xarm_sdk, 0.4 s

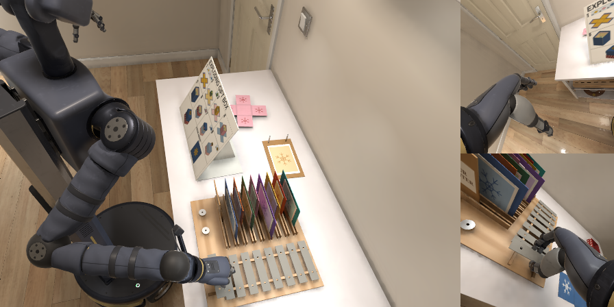R 60 -549 67, 3 -2 -100, 83 -56 4, 22, tips 15 28 124, 24 65 126, 6 65 125, -10 42 56, -22 42 51. L 317 374 342, 0 0 -100, -100 0 0, 96, tips 15 12 123, 21 -106 124, 4 -106 125, -13 -107 122, -28 -104 102. Base. Camera -168 -729 1002, 50 38 -78, 66 -75 6
right.set_servo_cartesian([60.5, -548.6, 66.7, 177.9, -0.1, 55.8])
right.set_gripper_position(195)
right.move_thumb(14.9, 27.8, 123.9)
right.move_index(23.8, 64.5, 125.6)
right.move_middle(6.2, 65.2, 125.0)
right.move_ring(-10.1, 42.2, 56.2)
right.move_little(-21.8, 41.6, 51.4)
left.set_servo_cartesian([316.8, 373.9, 342.3, 180.0, 0.0, -90.0])
left.set_gripper_position(850)
left.move_thumb(15.0, 12.0, 123.1)
left.move_index(21.1, -105.6, 124.2)
left.move_middle(4.0, -106.2, 125.3)
left.move_ring(-12.6, -106.9, 121.5)
left.move_little(-28.1, -104.4, 102.2)
base.move(0.0, 0.0, 0.0)

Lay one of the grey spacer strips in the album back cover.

right.set_servo_cartesian([74.8, -559.2, 87.0, 177.9, -0.1, 55.8])
right.set_gripper_position(62)
right.move_thumb(15.9, 36.3, 122.1)
right.move_index(23.1, 59.6, 124.4)
right.move_middle(6.1, 62.3, 123.9)
right.move_ring(-10.5, 41.7, 56.6)
right.move_little(-21.1, 40.8, 52.1)
left.set_servo_cartesian([317.2, 374.0, 342.5, 180.0, 0.0, -90.0])
